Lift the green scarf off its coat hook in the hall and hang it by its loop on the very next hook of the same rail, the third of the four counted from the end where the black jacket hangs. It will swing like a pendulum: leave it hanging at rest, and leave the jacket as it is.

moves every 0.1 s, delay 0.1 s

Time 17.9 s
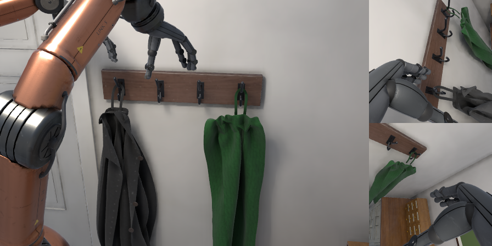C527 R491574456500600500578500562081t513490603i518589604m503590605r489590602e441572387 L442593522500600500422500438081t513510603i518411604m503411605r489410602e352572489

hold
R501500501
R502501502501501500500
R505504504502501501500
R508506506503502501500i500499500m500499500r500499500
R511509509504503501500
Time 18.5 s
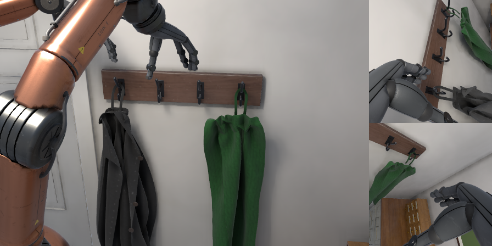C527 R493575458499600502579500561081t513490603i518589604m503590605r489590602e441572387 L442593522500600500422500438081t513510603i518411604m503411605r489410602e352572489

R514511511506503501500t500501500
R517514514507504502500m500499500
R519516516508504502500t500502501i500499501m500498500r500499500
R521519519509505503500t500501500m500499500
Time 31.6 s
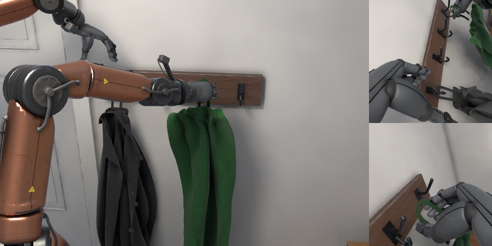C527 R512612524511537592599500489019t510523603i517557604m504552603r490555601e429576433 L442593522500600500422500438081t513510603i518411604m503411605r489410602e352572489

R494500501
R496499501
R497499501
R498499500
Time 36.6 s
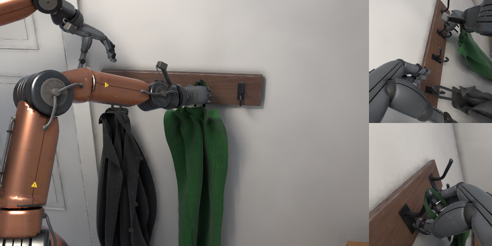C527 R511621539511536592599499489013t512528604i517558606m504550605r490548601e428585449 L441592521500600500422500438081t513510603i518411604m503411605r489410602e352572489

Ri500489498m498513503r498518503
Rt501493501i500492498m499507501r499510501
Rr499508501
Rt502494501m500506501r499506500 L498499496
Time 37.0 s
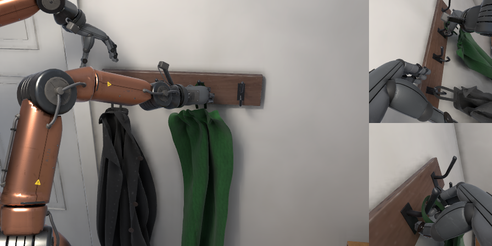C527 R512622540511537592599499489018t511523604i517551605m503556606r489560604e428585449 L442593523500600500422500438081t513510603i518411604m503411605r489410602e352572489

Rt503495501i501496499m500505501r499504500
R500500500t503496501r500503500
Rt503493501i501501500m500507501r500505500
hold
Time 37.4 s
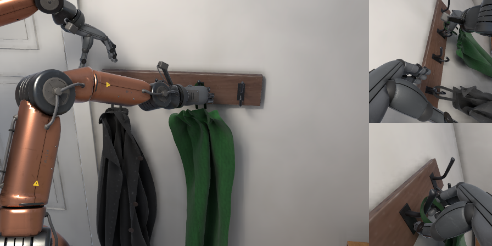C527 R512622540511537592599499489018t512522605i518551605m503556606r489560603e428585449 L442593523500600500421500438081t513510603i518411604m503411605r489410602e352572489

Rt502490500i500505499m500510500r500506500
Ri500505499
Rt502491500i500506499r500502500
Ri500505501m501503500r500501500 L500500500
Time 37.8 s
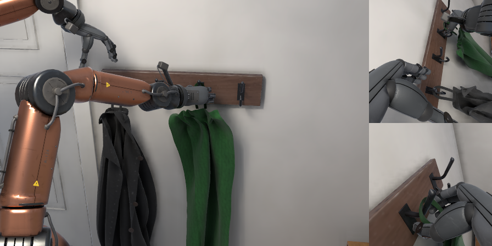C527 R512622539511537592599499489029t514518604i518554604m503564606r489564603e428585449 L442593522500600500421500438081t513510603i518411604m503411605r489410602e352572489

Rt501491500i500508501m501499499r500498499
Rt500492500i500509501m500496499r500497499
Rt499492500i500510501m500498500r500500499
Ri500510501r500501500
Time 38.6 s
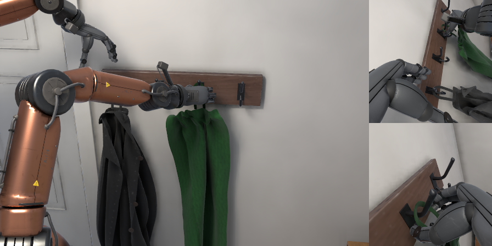C527 R512622540511536592599499489037t514514604i517562605m503566605r489565602e428585449 L442593522500600500422500438081t513510603i518411604m503411605r489410602e352572489

Rt498486499i501517499
Rt498485499i501518499
Rt498484499i501519499
Rt498482500i501520500
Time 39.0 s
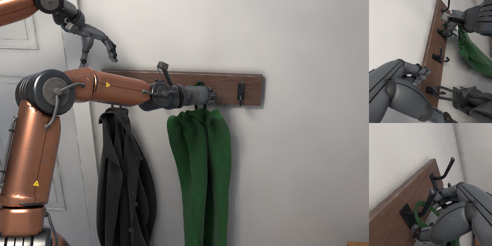C527 R512622540511537592599499489037t513515603i517563604m503568605r489568602e428585449 L442593522500600500422500438081t513510603i518411604m503411605r489410602e352572489

Rt498479500i501523499m500502500r500503500
Rt498477499i501524498
Rt497475499i502525498m500502500r500502500
Rt497473498i502526497
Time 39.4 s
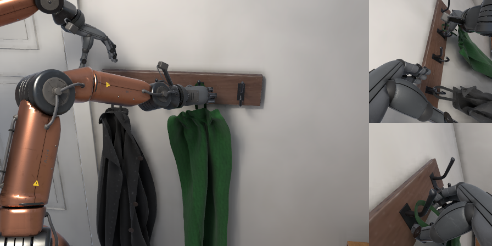C527 R512622540511537592599499489037t513516604i517564605m503569605r489570602e428585449 L442593522500600500422500438081t513510603i518411604m503411605r489410602e352572489

Rt497470497i502530496m500503500r500502500
Rt497467495i502531495
Rt497465495i502533495r500502500
Rt497465494i502534494
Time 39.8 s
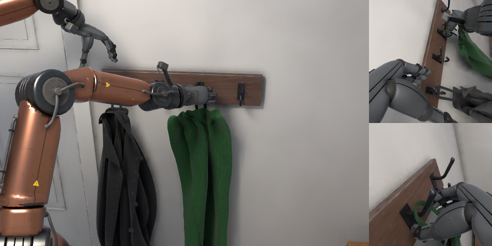C527 R512622539511537592599499489039t513516605i518564605m503572605r489572602e428585449 L442593522500600500422500438081t513510603i518411604m503411605r489410602e352572489

Rt498464493i502538492m500503500r500503500
Rt498466493i502540491
Rt498465493i502543489m500504500r500504500
Rt499467494i502543488
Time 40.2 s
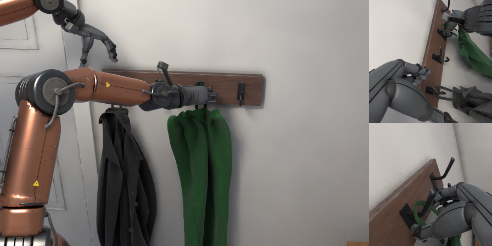C527 R512622540511537592599499489040t514517605i518564605m503574605r489575602e428585449 L442593522500600500422500438081t513510603i518411604m503411605r489410602e352572489

Rt500468495i502543488
Rt500469496
Rt501469497
Rt500470497
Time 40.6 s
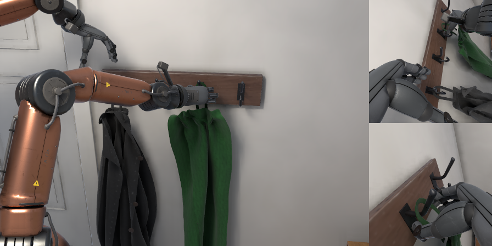C527 R512622540511537592599499489039t515520603i518568606m503576605r489577602e428585449 L442593522500600500422500438081t513510603i518411604m503411605r489410602e352572489

Rt500470497
Ri501538488
Rt499469498
hold
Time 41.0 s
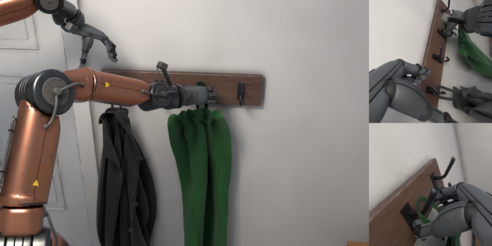C527 R511622540511537592599499489039t516522602i517571606m503576605r489577602e428585450 L442593522500600500422500438081t513510603i518411604m503411605r489410602e352572489

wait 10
Ri502537488
hold
hold
hold
hold
hold
hold
Rt498469499
hold
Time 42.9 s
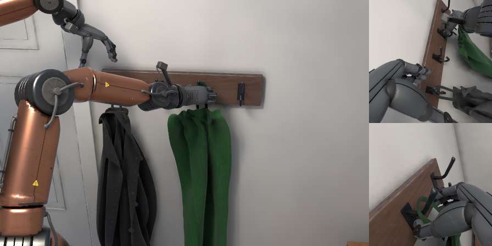C527 R511622540511537592599499489039t516523602i517571606m503576605r489577602e428585450 L442593522500600500422500438081t513510603i518411604m503411605r489410602e352572489

Rt499469499i502536488
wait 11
Ri501536488
hold
hold
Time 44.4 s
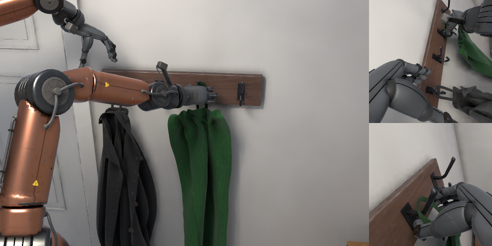C527 R511622540511537592599499489039t516523602i517571606m503576605r489577602e428585450 L442593522500600500422500438081t513510603i518411604m503411605r489410602e352572489

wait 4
Ri502536488
hold
hold
hold
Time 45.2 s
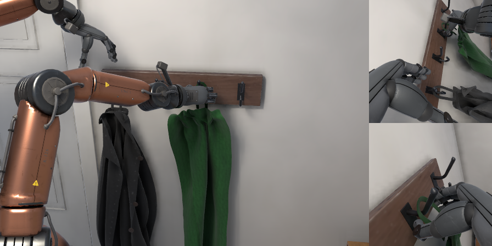C527 R511622540511537592599499489039t516523602i517571606m503576605r489577602e428585450 L442593522500600500422500438081t513510603i518411604m503411605r489410602e352572489

hold
R502500499
R502502499
R501503499
R501504500
R501504501
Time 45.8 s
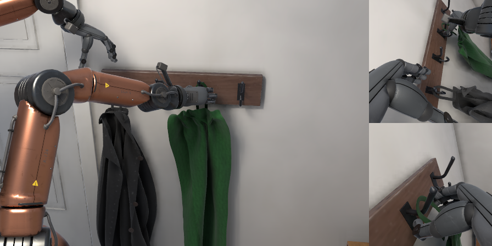C527 R511623540511536593599499489039t517523602i518571606m503576605r489577602e428585450 L442593522500600500422500438081t513510603i518411604m503411605r489410602e352572489

R500506501
R499507502i500536488
R499507502
R499508503i499535488
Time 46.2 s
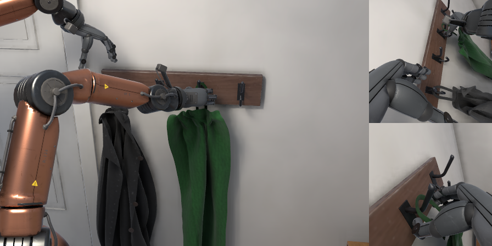C527 R511623539511536593599498489038t519523601i519572606m503576605r489577602e427586451 L442593522500600500422500438081t513510603i518411604m503411605r489410602e352572489

Rt496468499i498535488
R499508503498500501500t495464499i498538486m500504500r500504500
Rt495454497i497542482m500513500r500513500
Rt494453496
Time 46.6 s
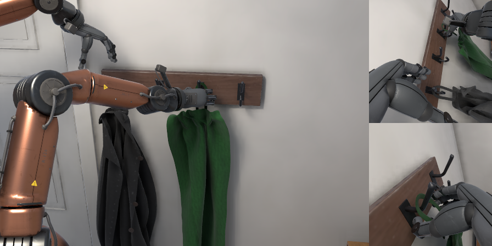C527 R510624539511536593599498488040t520525602i519574606m503581606r489582602e427586451 L442593522500600500422500438081t513510603i518411604m503411605r489410602e352572489

Rt493451495i496541482
Rt494449492i495541482
Rt495448491i495541482 L501500502
Rt494447490i494541482
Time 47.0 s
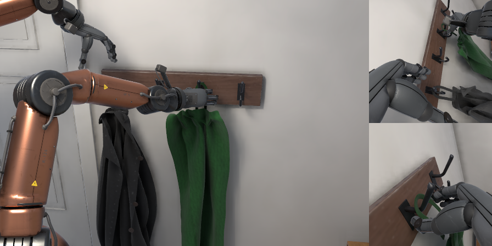C527 R511624539511536593599498488043t521525605i519572606m503589605r489589602e427586451 L442593522500600500422500438081t513510603i518411604m503411605r489410602e352572489

Rt494446489i493541482
Rt495445488
Rt493444487i493541482
Rt493443486i493542482
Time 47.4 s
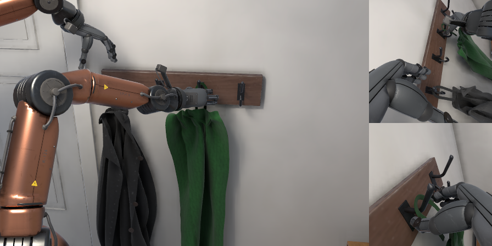C527 R511623539512535593599498488044t520524605i518571606m503589605r489589602e427586451 L442592522500600500422500438081t513510603i518411604m503411605r489410602e352572489

Rt492442484
Rt491441482i493543482
Rt491439480i493543481
Rt491438478
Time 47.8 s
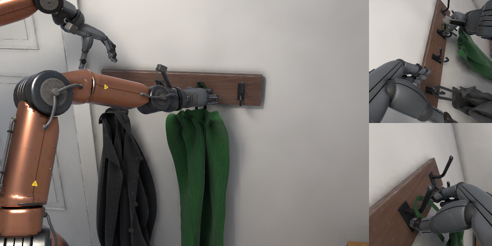C527 R511623539512535593599498488044t519523607i517570607m503589605r489589602e427586451 L442592522500600500422500438081t513510603i518411604m503411605r489410602e352572489

Rt491438477i493545480
Rt491439477i493545479
Rt491440477
Rt490443477
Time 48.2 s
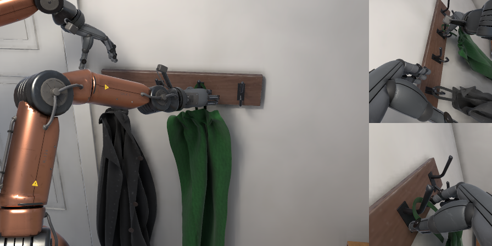C527 R512624539512536593599499487064t517508607i512580605m503589605r490589602e427586451 L442593522500600500422500438081t513510603i518411604m503411605r489410602e352572489

Ri500530487r500501500
Rt489462478i503493506
Ri504484512
Rt488467480i504485510
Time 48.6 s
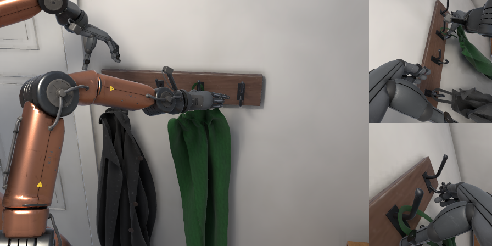C527 R515625537513536592599500486081t517495605i514603597m503589605r490590602e428586451 L444593521500600500421500438081t513510603i518411604m503411605r489410602e352572489

Rt488467480i503487507
Rt488467480
R484504510t487467480
hold
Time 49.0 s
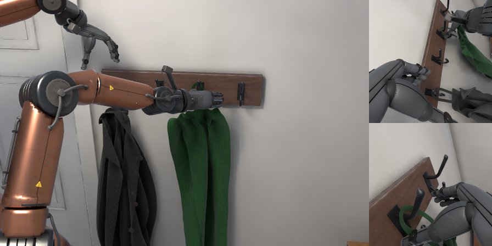C527 R515624538512536593599500487081t516496605i517590604m503589605r490590602e428586451 L443593521500600500422500438081t513510603i518411604m503411605r489410602e352572489

Rt487467480
Rt486467480
hold
Rt486468480
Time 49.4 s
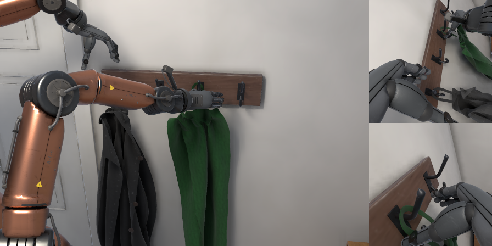C527 R515624538512536593599501487081t515496605i517590604m503589605r490590602e428586450 L443593521500600500422500438081t513510603i518411604m503411605r489410602e352572489

R485504509
R486503508t486468480
R487503508
R489504507
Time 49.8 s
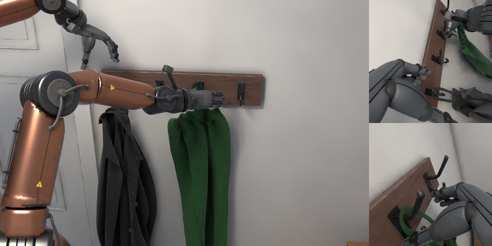C527 R515624538512536593599501487081t514494605i517590604m503589605r490590602e429586450 L443593522500600500422500438081t513510603i518411604m503411605r489410602e352572489

R491504506
R492503505t488470481
R494503504t489471481
R496504504t490472482
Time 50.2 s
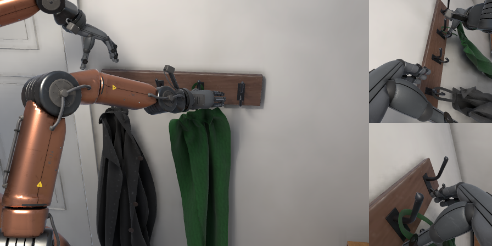C527 R517624537512536593599500487081t512490603i517590604m503589605r490590602e431585450 L443593522500600500422500438081t513510603i518411604m503411605r489410602e352572489

R497504503t491474483
R497505503t492476484
R498505503
R498506504t493480486
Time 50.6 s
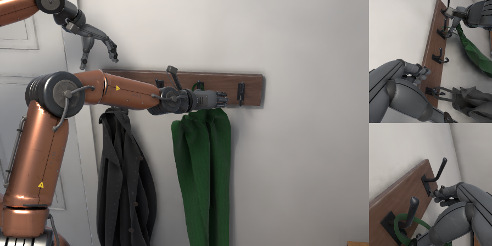C527 R519624537512536592599500487081t513483601i517590604m503589605r490590602e433586449 L442593522500600500422500438081t513510603i518411604m503411605r489410602e352572489

R496507504t493483488
R495507505t493486489
R495508507t492487490
R495508507t491489491
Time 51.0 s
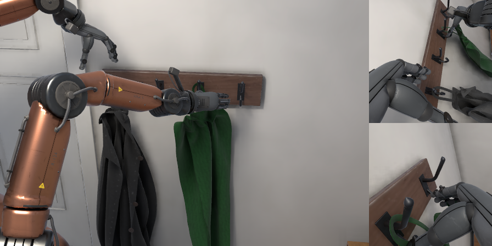C527 R519625536512536593599500488081t515481600i517590604m503589605r490590602e434586449 L442592521500600500421500438081t513510603i518411604m503411605r489410602e352572489

R494508508t490490493
Rt489491493
R495507508t488492494
Rt487494495
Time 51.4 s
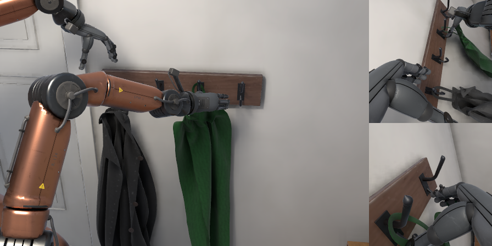C527 R519626537511536593599500488081t517481600i517590604m503589605r490590602e435586449 L442592521500600500422500438081t513510603i518411604m503411605r489410602e352572489

Rt487495496
Rt486497496
Rt486498496
R497506506t485499497
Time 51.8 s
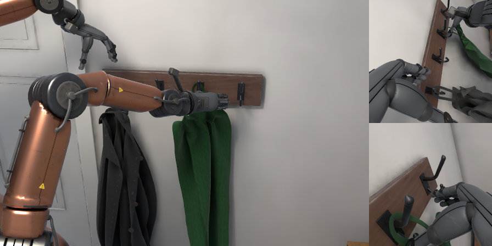C527 R519625537511536593599500489081t516483601i517590604m503589605r490590602e435586449 L442592521500600500422500438081t513510603i518411604m503411605r489410602e352572489

R499505505t486499497
R500504504t487499497
R501503502t489499498
R501501499t490501499
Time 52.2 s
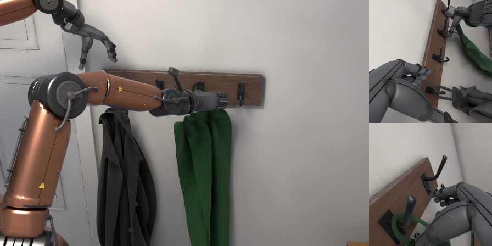C527 R519625537511536593599500489081t508485600i517590604m503589605r490590602e435586449 L442593522500600500422500438081t513510603i518411604m503411605r489410602e352572489

R501501496t492502500
R501502495t493503500
R501501495t497503501
R501499495t509503503
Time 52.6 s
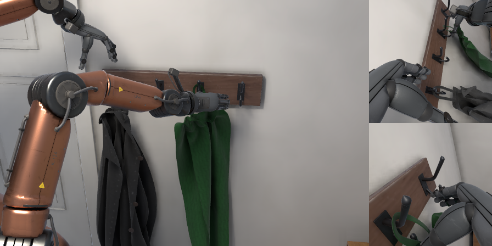C527 R519626535511537592599499488081t500487600i517590604m503589605r490590602e435585448 L442593522500600500422500438081t513510603i518411604m503411605r489410602e352572489

R501499495t511502503
R500499496t510502502
R500499497t508502502
Rt506503501
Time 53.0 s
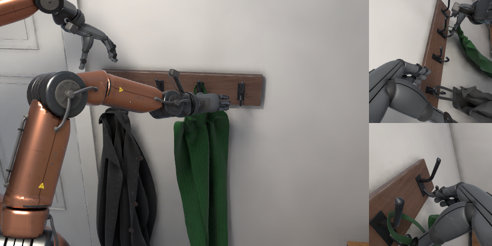C527 R519625534511537592599499489081t511488603i517590604m503589605r490590602e435584446 L442593522500600500422500438081t513510603i518411604m503411605r489410602e352572489

Rt505502501
hold
hold
hold
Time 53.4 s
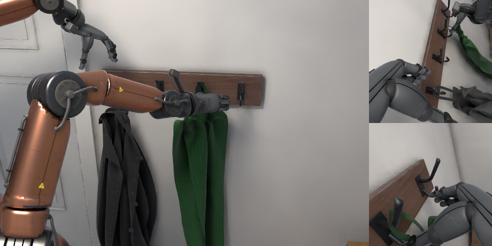C527 R519625534511537592599499489081t515490603i517590604m503589605r490590602e435584446 L442593522500600500422500438081t513510603i518411604m503411605r489410602e352572489

Rt500501500
R499500499
Rt499500500
R499500498t498499500
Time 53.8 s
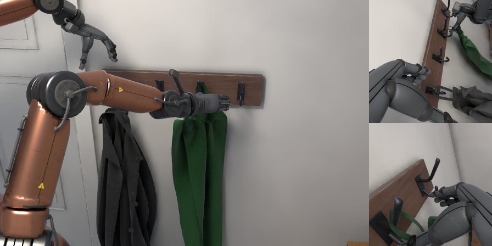C527 R519625533511537592599499489081t515490604i517590604m503589605r490590602e435584446 L442593522500600500422500438081t513510603i518411604m503411605r489410602e352572489

R499499496t498499500
R498499495
R497500495t499500500
R497500494
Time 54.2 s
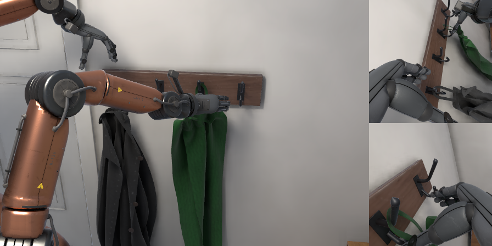C527 R518625531511537592599499489081t513490603i517590604m503589605r490590602e434583445 L442593522500600500422500438081t513510603i518411604m503411605r489410602e352572489

R497499494
R497499494
R498500495
R498500496
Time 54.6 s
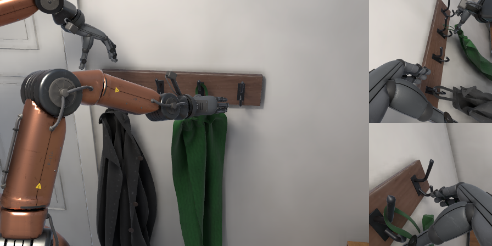C527 R517625529511537592599499489081t513490603i517590604m503589605r490590602e433581443 L442593522500600500422500438081t513510603i518411604m503411605r489410602e352572489

R499500497
R500499498
hold
hold
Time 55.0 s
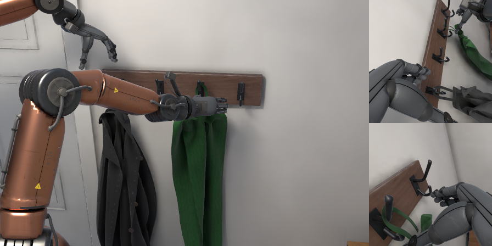C527 R517625528511537592599499489081t513490603i517590604m503589605r490590602e433581443 L442593522500600500422500438081t513510603i518411604m503411605r489410602e352572489

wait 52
R500499500
R501498501
R502498501
R503497501
R503496502
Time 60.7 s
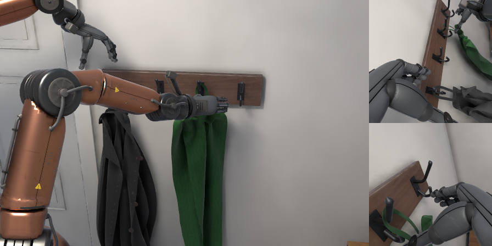C527 R518625529511537592599499489081t513490603i517590604m503589605r490590602e434581443 L442593522500600500422500438081t513510603i518411604m503411605r489410602e352572489

R503496503
R502497504
R502498504
R502497505
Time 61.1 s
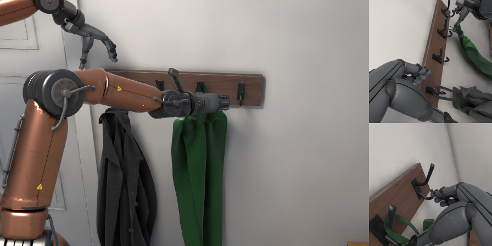C527 R519623530511537592599499489081t513490603i517590604m503589605r490590602e435582443 L442593522500600500422500438081t513510603i518411604m503411605r489410602e352572489

R502498505
R501499505
R501499506
R501499506
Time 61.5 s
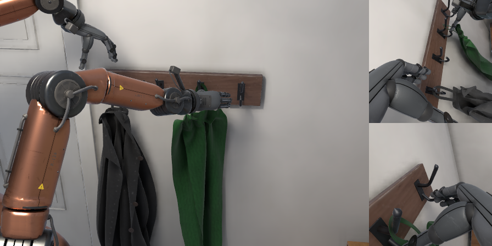C527 R520622533511537592599499489081t513489603i517590604m503589605r490590602e436583445 L442593522500600500422500438081t513510603i518411604m503411605r489410602e352572489

R500499506
R500499506
R500500506
R500500505t501502501
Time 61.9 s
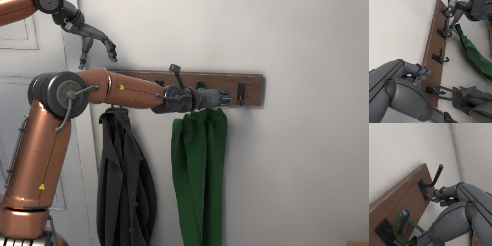C527 R520622535511537592599499489081t512487602i517590604m503589605r490590602e436584446 L442593522500600500422500438081t513510603i518411604m503411605r489410602e352572489

Rt502503501
Rt502504501
hold
R501500501t502504501
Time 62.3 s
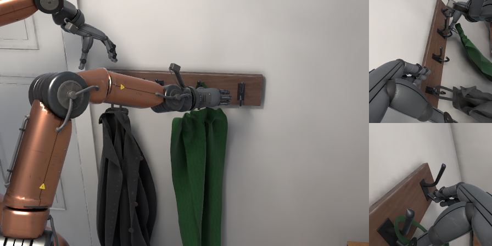C527 R520622536511537592599499489081t512488603i517590604m503589605r490590602e436584446 L442593522500600500422500438081t513510603i518411604m503411605r489410602e352572489

R501500501
Rt502504502
hold
hold
